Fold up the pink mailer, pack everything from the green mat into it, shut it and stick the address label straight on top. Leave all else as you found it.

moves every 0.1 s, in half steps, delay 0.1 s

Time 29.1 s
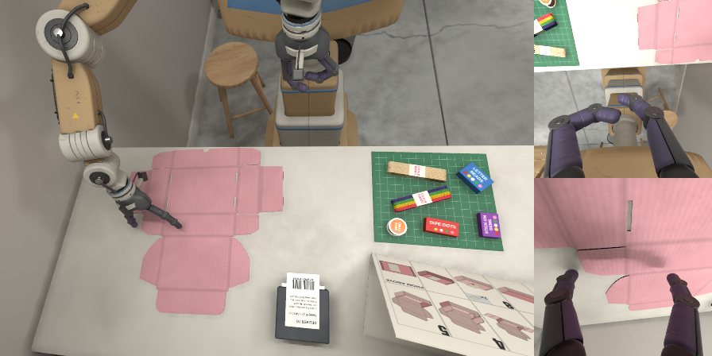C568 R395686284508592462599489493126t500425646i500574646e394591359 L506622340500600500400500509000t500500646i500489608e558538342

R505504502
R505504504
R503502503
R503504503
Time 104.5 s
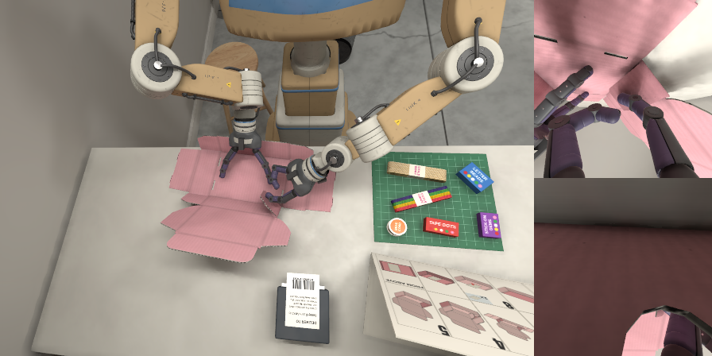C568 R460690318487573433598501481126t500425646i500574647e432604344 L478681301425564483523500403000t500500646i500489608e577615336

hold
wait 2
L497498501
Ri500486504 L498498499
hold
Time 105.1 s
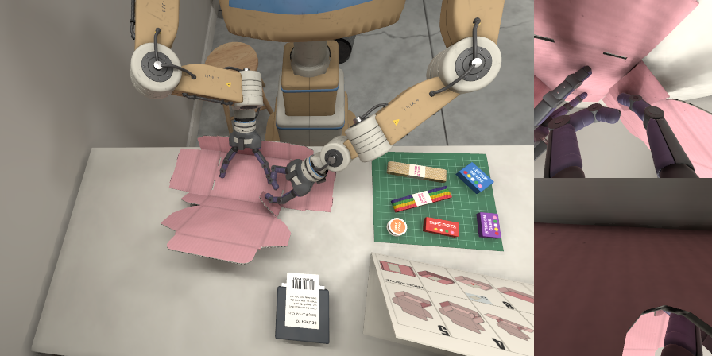C568 R460690318487573433598501481126t500425646i500574647e432604344 L478681300426564482523500403000t500500646i500489608e576615336

hold
Ri500486505
L505496504502502501500
Rt500513505 L513494506
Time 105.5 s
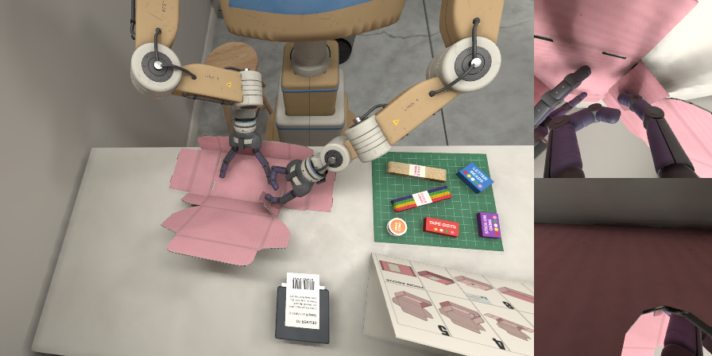C568 R460690318487573433598501481126t500424646i500574646e432604344 L478681300426564482523500403000t500500646i500489608e576615336

L523494508502504501500t500500501
L530494511504504500500
Rt500512504 L532496512508502501500
L534498508512500503500
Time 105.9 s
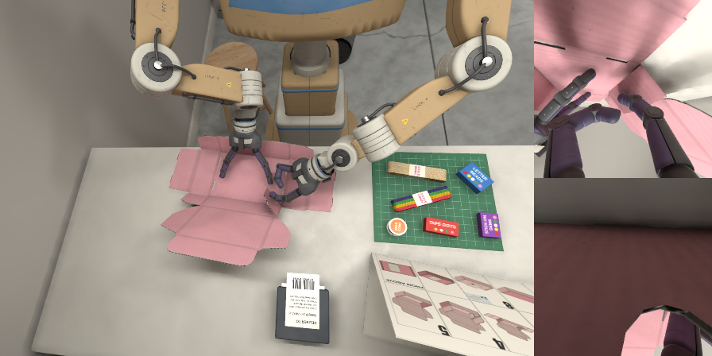C568 R460690318487573433598501481126t500425646i500574647e432604344 L482680302425565485521502402000t500500647i500489608e581615336

L536502503514498502500
L539502502516498503500t500500499
Ri500486504 L537502505516496503500
L535504509519492502500
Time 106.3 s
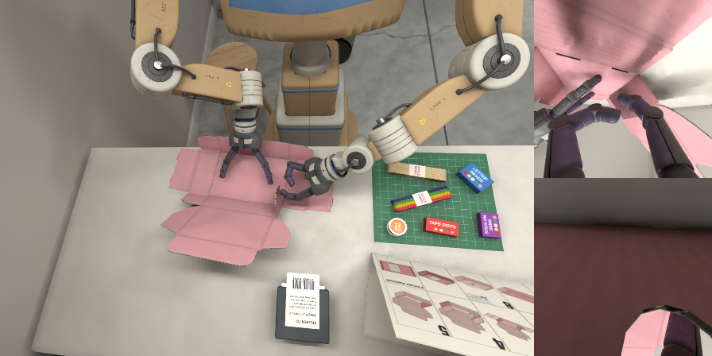C568 R460690318487573433598501481126t500425646i500574647e432604344 L490680303424564490522511403000t500500647i500489608e587615336

Rt500511503 L535502511519492502500
L535502511519492502500
L528500510515492500500
L519498511511494500500
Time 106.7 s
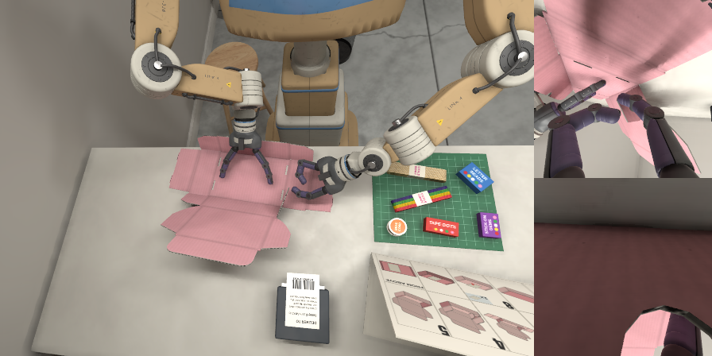C568 R460690318487573433598501481126t500424646i500574647e432604344 L497681304424564494527524407000t500500646i500489608e593615337

L510498507
Rt500512504
hold
hold
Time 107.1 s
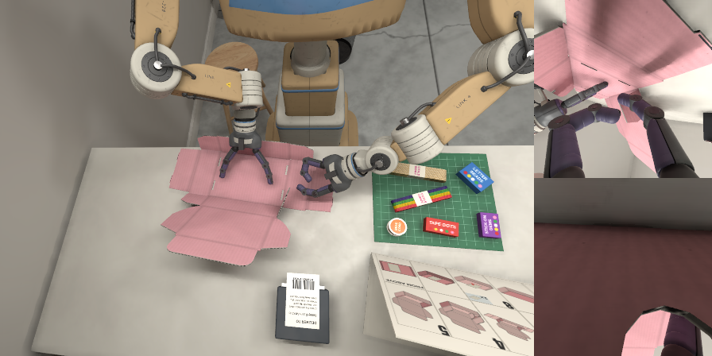C568 R460690318487573433598501481126t500424646i500574647e432604344 L500681306424564495530529409000t500500646i500489608e596616338

L495498498498502499500
L489496491494502499500
L480492485492504499500
Rt500513505 L474488480487504499500
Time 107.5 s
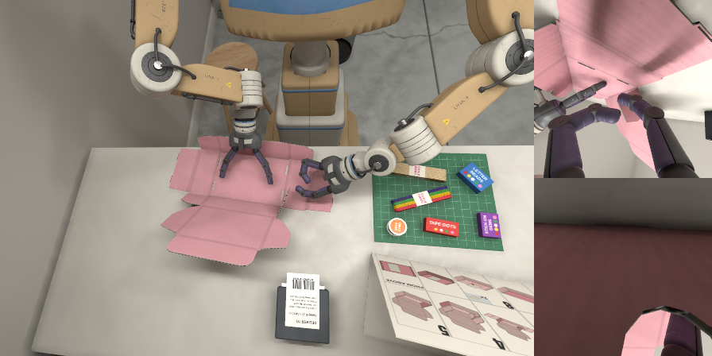C568 R460690318487573433598501481126t500424646i500574647e432604344 L499681304424564495529526408000t500500646i500489608e595615338

L470488478486504498500
L470492478486504498500
Rt500513504 L469494486487504499500
L465494496487502499500
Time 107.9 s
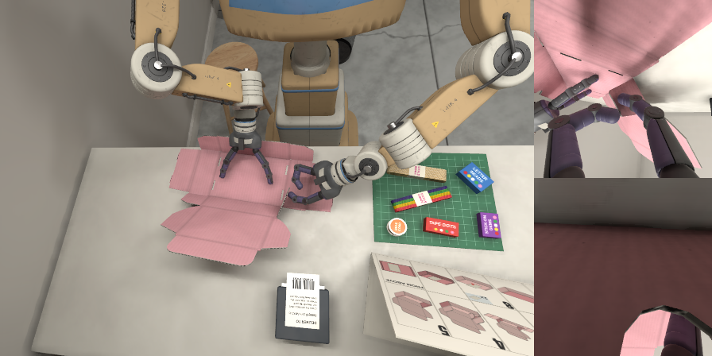C568 R460690318487573433598501481126t500424646i500574647e432604344 L493680300424564491526518405000t500500646i500489608e589614336

L465494506488500497500
L462494512488498497500
Ri500486505 L463498510493496497500
L462504507495492496500
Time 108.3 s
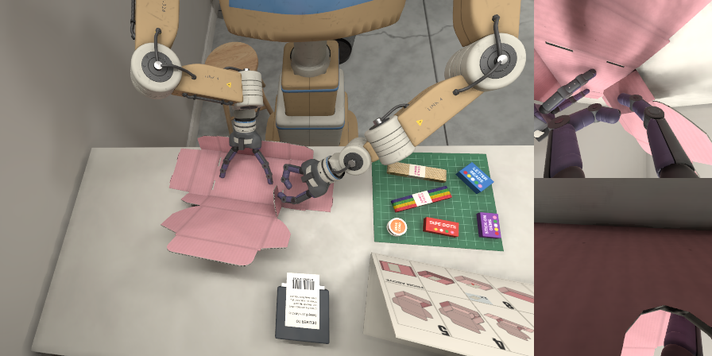C568 R460690318487573433598501481126t500424646i500574646e432604344 L486679300425565486526510404000t500500646i500489608e585614336

L464508502500488496500
Rt500512504 L466510498500486496500
L467510495500486496500
L469514491501484494500t500500501
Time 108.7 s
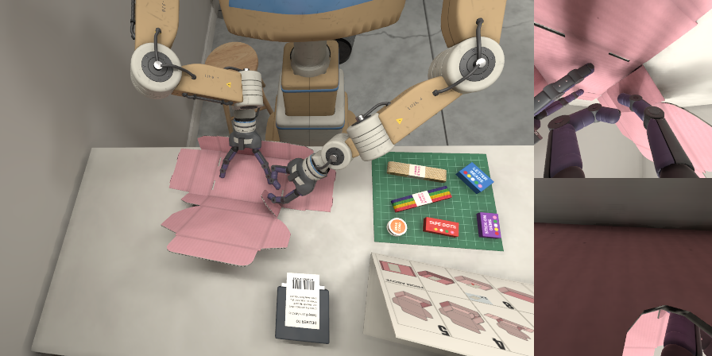C568 R460690318487573433598501481126t500425646i500574647e432604344 L479681300428567480534508406000t500500646i500489608e578616337

L473518486502482495500
L477520483502482495500
L480516485501486494500
L485510489500490496500
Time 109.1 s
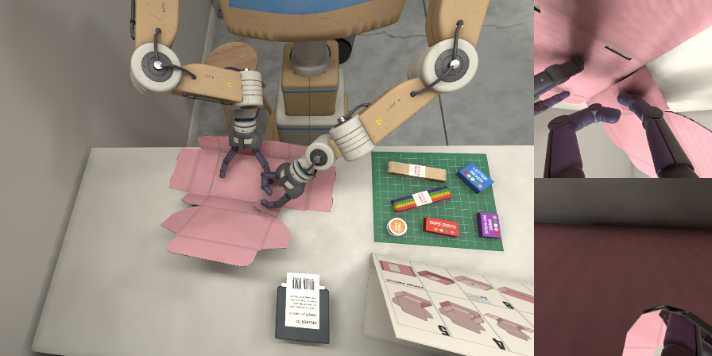C568 R460690318487573433598501481126t500425646i500574647e432604344 L474685297434570473545508411000t500500646i500489608e569617339

Ri500485504 L492504494
Lt500501500
L500500500
Lt500502500
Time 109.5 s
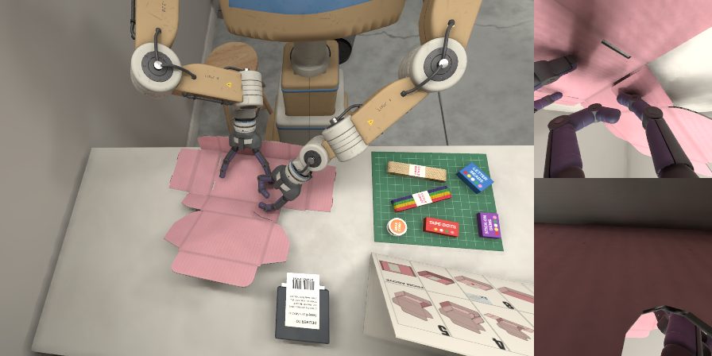C568 R460690318487573433598501481126t500425646i500574646e432604344 L473686295435571471547508412000t500499646i500489608e564617340

L501498503
L508492508t500502501
Ri500485505 L519482512
L536472518e555492485
L550468520
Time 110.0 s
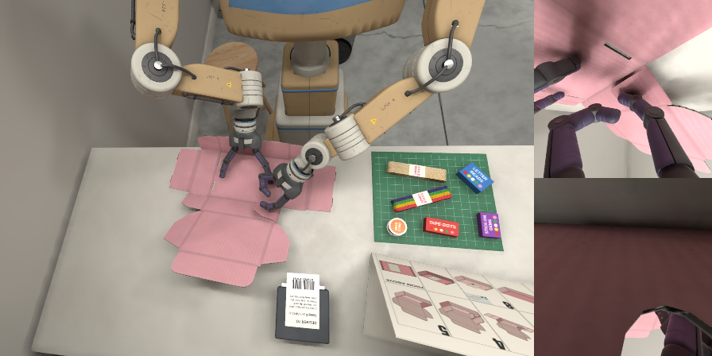C568 R460690318487573433598501481126t500425646i500574646e432604344 L474685297435571471548507412000t500500646i500489608e568617339

L558474512
L562482503
L553490495t500499500
L541498492
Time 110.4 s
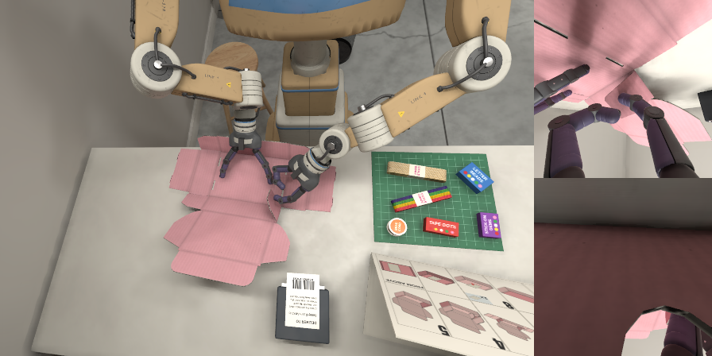C568 R460690318487573433598501481126t500425646i500574646e432604344 L486680299436571471548507412000t500501646i500489608e582615337

Ri500484505 L520502494
hold
Rt500511504
L499498502
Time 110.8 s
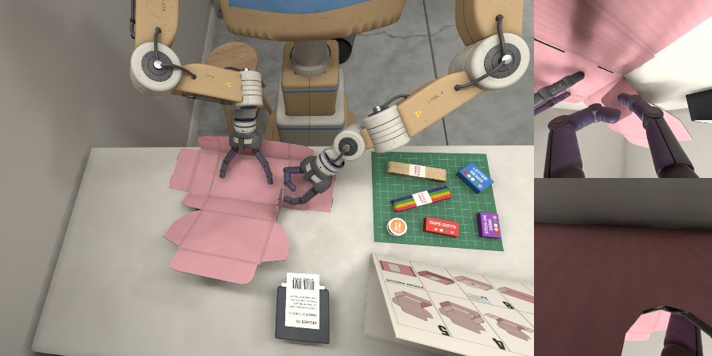C568 R460690318487573433598501481126t500425646i500574646e432604344 L491680298435571471547507412000t500500646i500489608e587615337

hold
R499514506 L503496503503498499500
R499508508504500500500 L509494510506494501500
R499504508509500500500 L517492516513486501500
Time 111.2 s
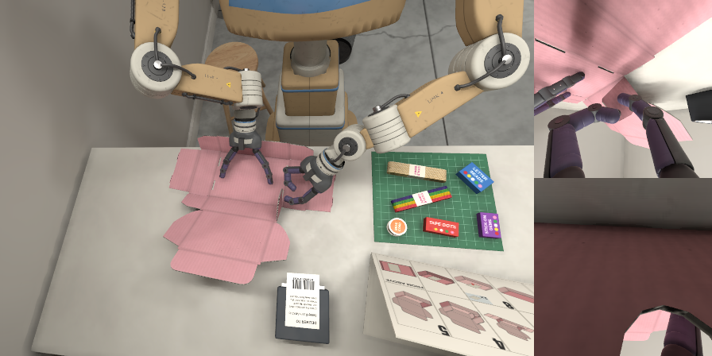C568 R460690318487573433598501481126t500424646i500574647e432604344 L491680298436571471548508413000t500500646i500489608e587615337

R499498508512500498500i500485505 L524490521519480502500
R499494508512500498500 L526488525523476501500
R497492507512500498500 L527486529525474502500
R495492507512500498500t500504501i500491503 L528484532525474502500
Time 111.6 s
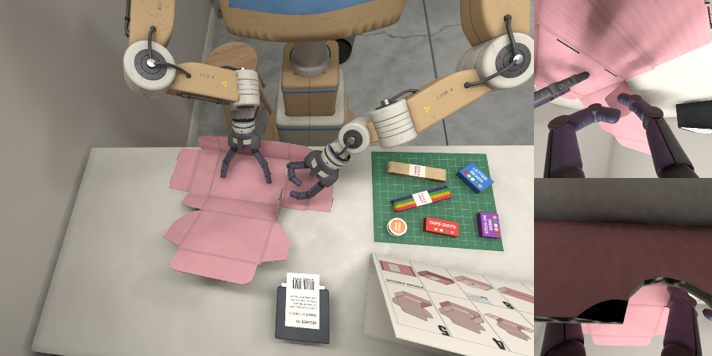C568 R460690318488577438598501481121t500431648i500568649e430601343 L496678301438574472558519421000t500500646i500489608e591616338

R495494507512500498500t500500499i500495501 L525484533525474502500
R496494505512500498500t500493497i500499500 L521484537523472501500
R496494505512500498500t500491497i500503499 L516486544523472501500
R494492504512500498500i500506498 L510486546523472501500
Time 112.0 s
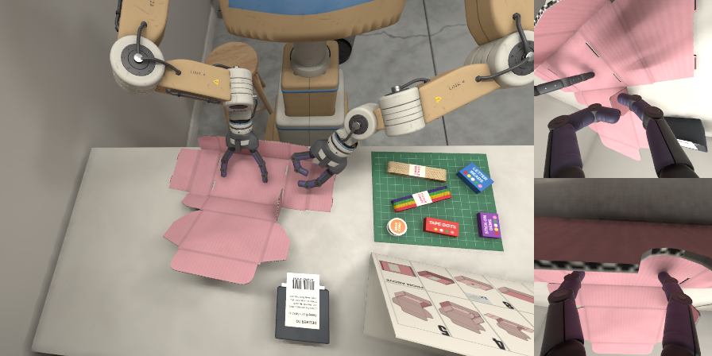C568 R459689319489582444598501481113t500432648i500562651e427597343 L501675308443577473572532439000t500500646i500489608e596617339

R495492502510500498500i500510497 L509486545523472501500
R493494501510500498500i500509497 L506486546524470500500
R490496502512500498500 L509484543524470500500
R486496503512500498500e477480503 L508484543523472501500
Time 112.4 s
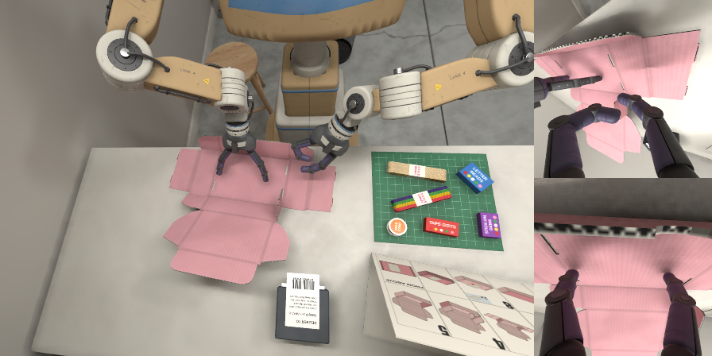C568 R458688319490586451598501481126t500426646i500571648e423594343 L503673317447581475582541460000t500500646i500489608e595618340

R484496502511500496500 L507486544522472501500
R483496499511500496500 L502490546522470501500e476492490
R480498500512500498500 L496496544522470501500e472488484
R480496500512500498500 L491500546522470501500e469484482
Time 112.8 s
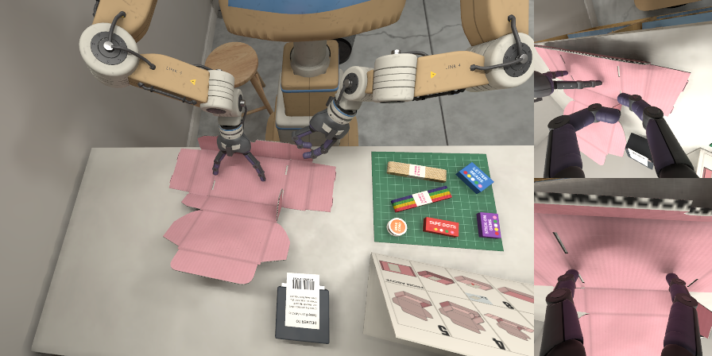C568 R455688320492590458598500481126t500425646i500573647e418590344 L504670325451584477587547485000t500500646i500489608e592618339

R480496500512500498500 L488500547520468500500e463480484
R478498499510500498500 L486498548520468500500e459478484
R477498499510500498500 L483498549519468502500e454478484
R478498501510500498500 L480504546519470502500e453482488
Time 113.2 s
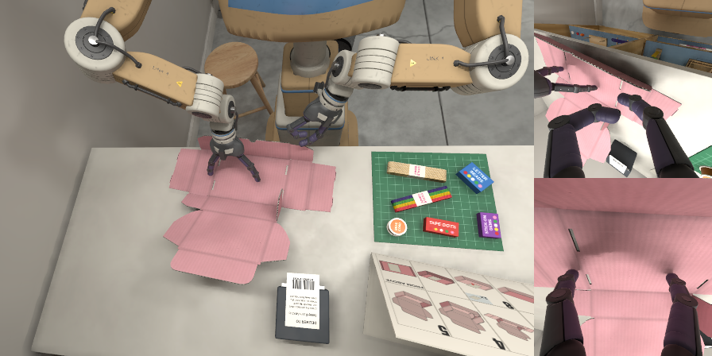C568 R450688319492593465598501482126t500425646i500573647e413588346 L502671334455587479587548511000t500500646i500489608e585614336

R476498500512500498500 L473514541520470500500e449486493
R477498499510500498500 L465526531515476500500e451490498
R477500499510500498500 L457534518508486501500
R480502500510500498500 L455540509e464512513
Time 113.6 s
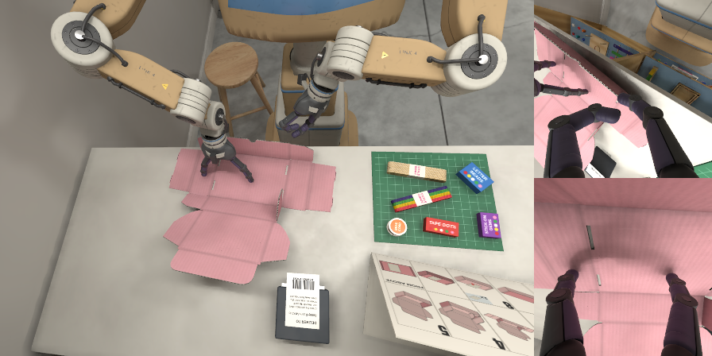C568 R445688319494596472598501482126t500425646i500573647e408586348 L496674342459589481582545534000t500500646i500489608e575611335

R485504500 L455542502
R491504500 L462534497
L478518499
L496504500
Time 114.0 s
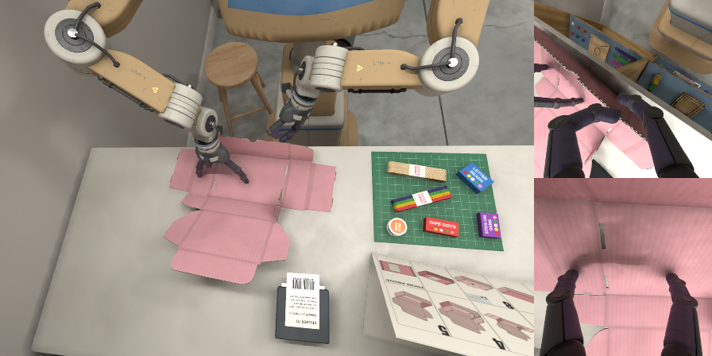C568 R442690319495597476598500482126t500425646i500573647e405586349 L487683342459589481581545537000t500500646i500489608e568614338

R501498503
L504498502500500500500
hold
hold
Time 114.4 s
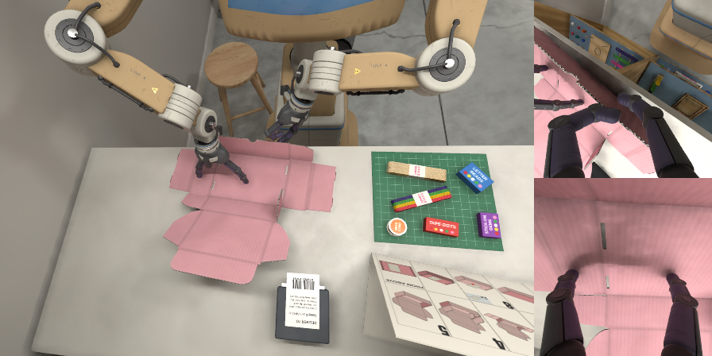C568 R442690319495597476598500482126t500426646i500574647e405586349 L486684342459589481581545537000t500500646i500489608e567615338

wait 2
R502498501 L503496503
hold
R502498501
hold
Ri500500499
R502500501t500499499
R502504501
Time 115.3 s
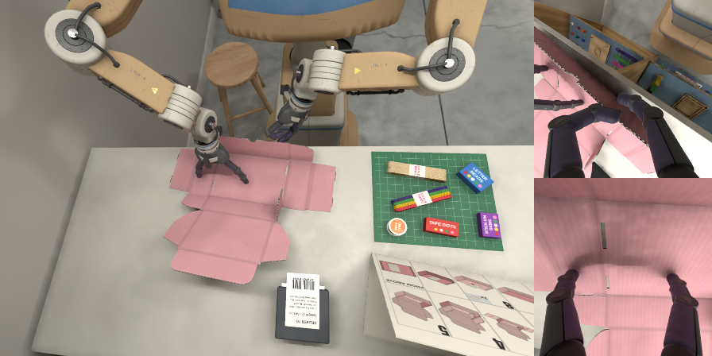C568 R441690318495597476598500482126t500426646i500574647e405586349 L486683343459589481581545537000t500500646i500489608e567615338

R502508501
R501510503i500499501
R501512503t500501501
R501514503
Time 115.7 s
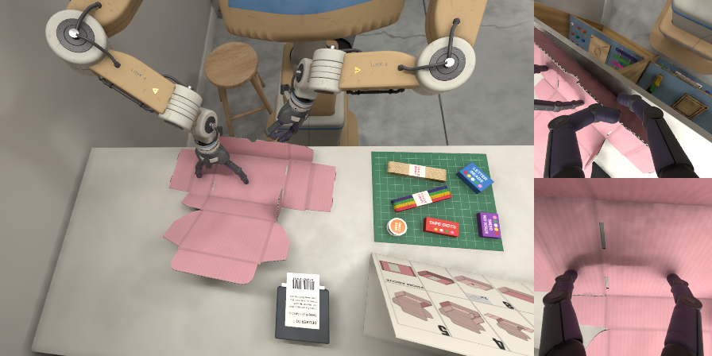C568 R442690318495597475598500482126t500424645i500574646e405587349 L486683343459589481581545537000t500500646i500489608e567615338

Rt500502501
R499516502
Rt500503501
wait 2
Rt500504502 L500494496
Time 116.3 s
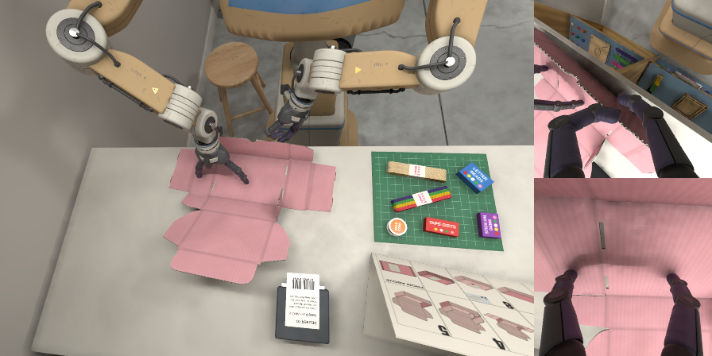C568 R442690318495597475598500482126t500424645i500574646e405587349 L486683343459589481581545537000t500500646i500489608e567615338

L500488491
L498486484
Rt500504502i500500501 L498486480
Rt500505502 L496486479
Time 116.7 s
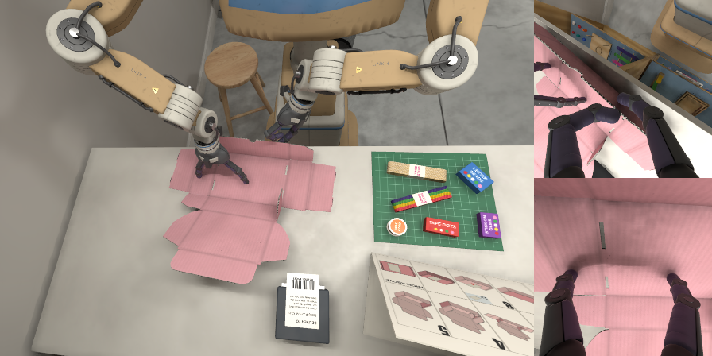C568 R442690318495597476598500482126t500424646i500574646e405587349 L486682340459589481581545537000t500500646i500489608e567614337

L495486476
R501516503i500499501 L494488473
Rt500505502 L495490472t500499499
L496494474
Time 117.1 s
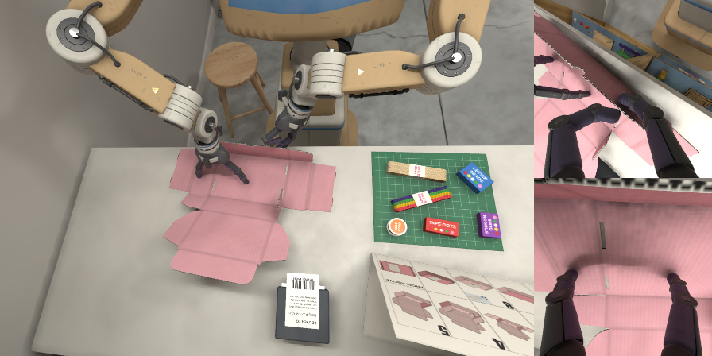C568 R442690318495597475598500482126t500425646i500575647e405587349 L485680335459589482582545537000t500501647i500489608e567611336

L496498474
Ri500498500 L499500473
L499504473t500497498
Rt500506502 L497508472
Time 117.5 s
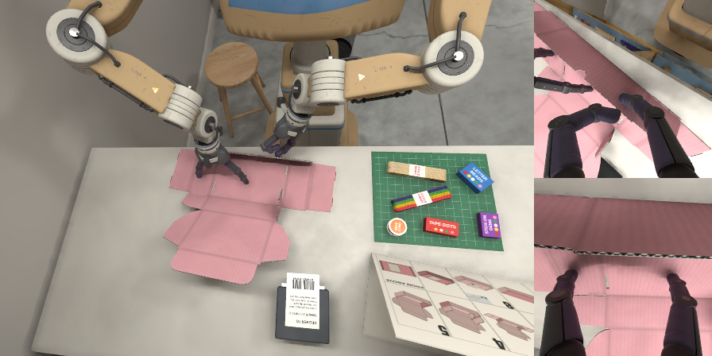C568 R442690318495597475598500482126t500424646i500575647e405587349 L484680330459589482582545537000t500501647i500489608e567610335

L495512476
L496512479t500498499
Ri500497501 L495516481
L497518481
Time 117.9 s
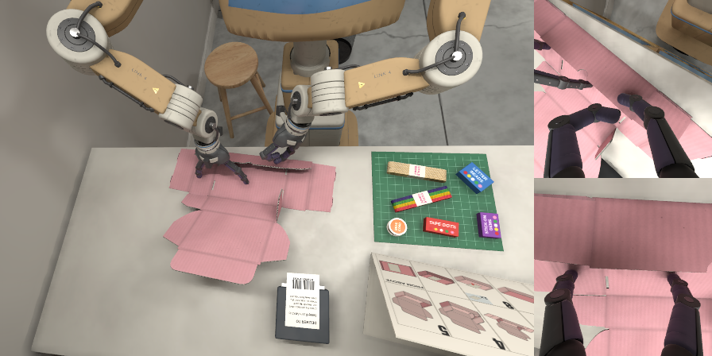C568 R442690318495597475598500481126t500424646i500575646e406587349 L483682325459589482582545537000t500500645i500489608e567610336

Rt500507503 L495522481
Ri500497502 L495526481t500499501
Rt500508503 L495528482t500500502
Rt500509503 L496528485t500504504
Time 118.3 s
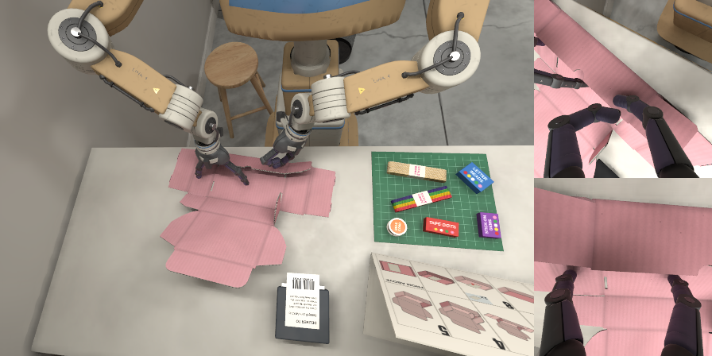C568 R442690318495597475598500480126t500423645i500576646e406587349 L483685323459589482582545536000t500492640i500489608e566611336

Rt500510504i500495503 L496526489
Rt500511504i500494503 L497522492t500509507
Lt500511510
Rt500512504i500493502 Lt500513511
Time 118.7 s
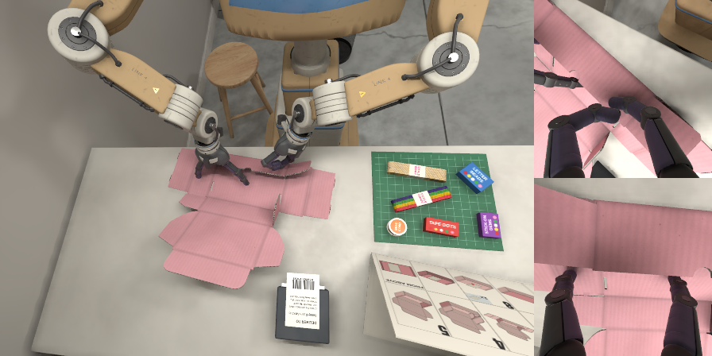C568 R441690318495597475598500480126t500423645i500576646e405587349 L483687322458589481581546536000t500488636i500489608e567612337

Lt500515512
Rt500513504i500492502 L493514491t500518513
L495510491502500496500t500520514
Rt500514505i500491503 L495504491502502496500t500520514
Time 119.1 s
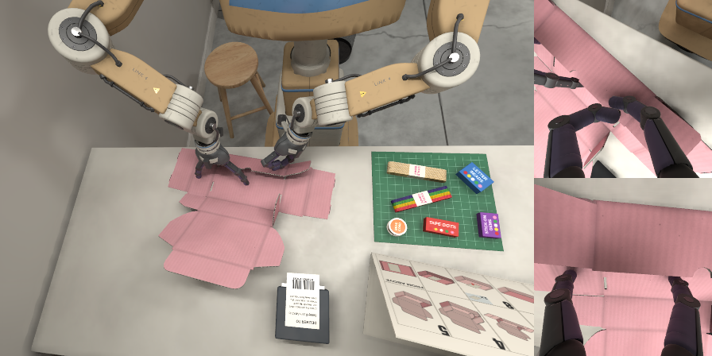C568 R441690318494597475598500480126t500423645i500576645e406587349 L483687322457588481581547536000t500488637i500489608e567612337

L496496489502504495500t500521514
Rt500515505i500490504 L498490490502504495500t500522513e485480494
L501490498502504495500t500523512
Rt500515505i500489504 L508494508t500522510
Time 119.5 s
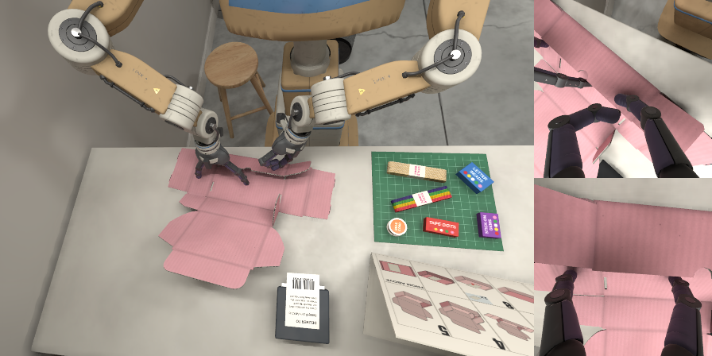C568 R441690318494597475598501480126t500424645i500577645e406587349 L482683321458589483583546533000t500497646i500489608e566610335

Rt500515505i500488505 L512494518t500521508
Rt500515505i500487505 L512492523t500520506
L510492526t500515504
Rt500516505i500486505 L509494530t500508502
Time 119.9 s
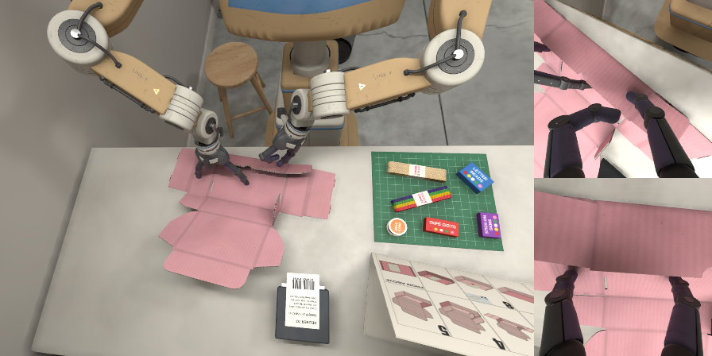C568 R441690318494597475598501480126t500424645i500577645e406587349 L483681324459590484583544533010t500515654i500489608e566609335

Ri500485505 L508496532t500502500
L508498532t500499499
Rt500517505i500484505 L508502532t500496498
L509506530t500490496
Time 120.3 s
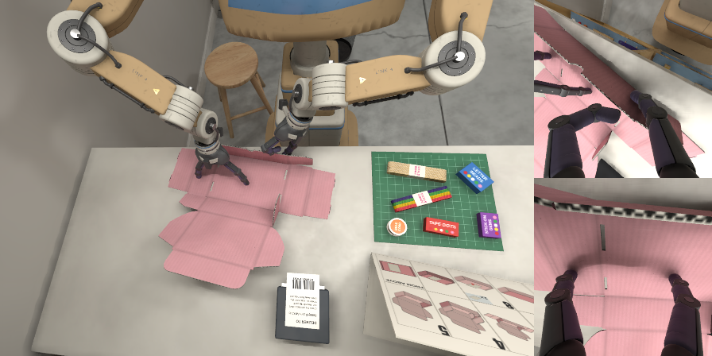C568 R441690318494597475598501480126t500424645i500577645e406587349 L485681330459590484584544533014t500519654i500489608e567610335

Ri500483505 L508508527t500486495
Rt500518505i500483506 L509508526t500488495
Ri500482506 L508506521t500490495
L510504513
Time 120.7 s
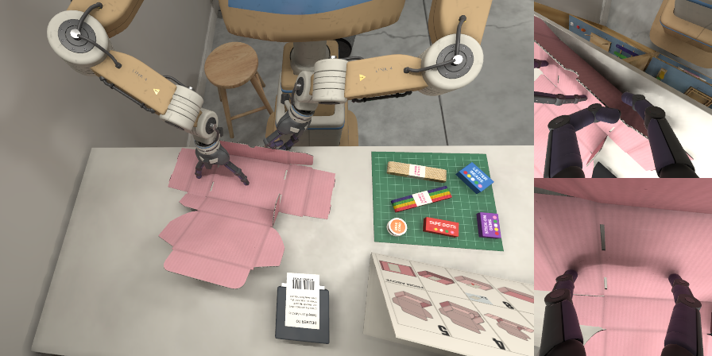C568 R441690318494597475598501480126t500424645i500577645e406587349 L486683336459590484584544533000t500504648i500489608e568612336

Ri500481506 L508502508
Rt500518506i500480507 Lt500499500
hold
Ri500479507
Ri500479506
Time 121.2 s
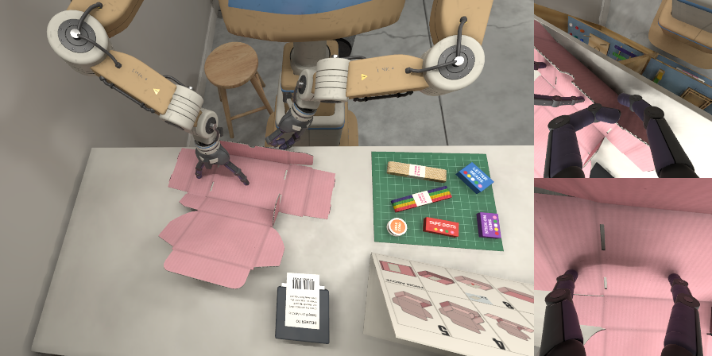C568 R441690318494597475598501480126t500425646i500576646e406587349 L487683337459590484584544533000t500500646i500489608e569613337

Rt500518505
Ri500479506 L507498499499502502500
Ri500479506 L522502494498504504500
L536506492499508506500
Ri500478506 L542508488499510508500e566500494
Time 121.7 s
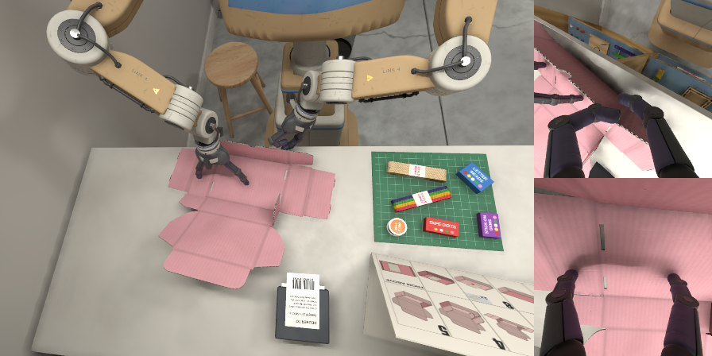C568 R442690318494597475598501481126t500425646i500575646e406587349 L490684336458589484584545531000t500500646i500489608e572614336

L545508487498514510500
L545508487498514510500
L542508488497514512500
Ri500478505 L534506487496514514500
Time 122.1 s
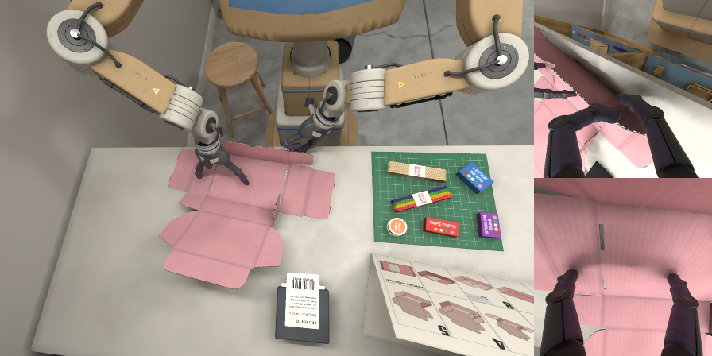C568 R442690318495597475598500481126t500425646i500575646e406587349 L499686333451586487583551523000t500500646i500489608e586614336

L528506486498516514500
L522506485498514514500
Ri500478506 L517504481497514516500
Rt500517505 L513500475497514516500
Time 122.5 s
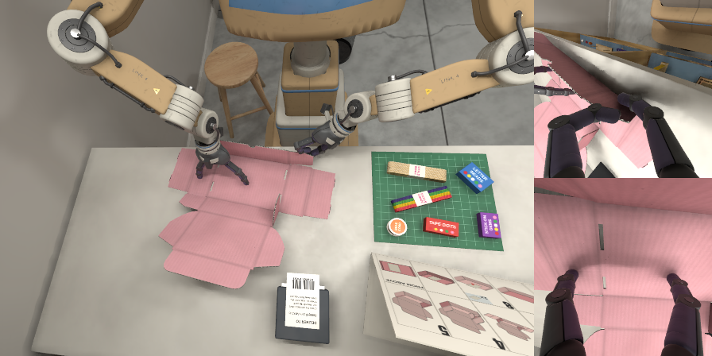C568 R442690318495597475598501481126t500425646i500574646e406587349 L504687330441580491579559514000t500500646i500489608e598615338

L505498467497512516500
L497496462498510514500
Rt500516505 L488494458499510513500i500501500
L479492458500512509500
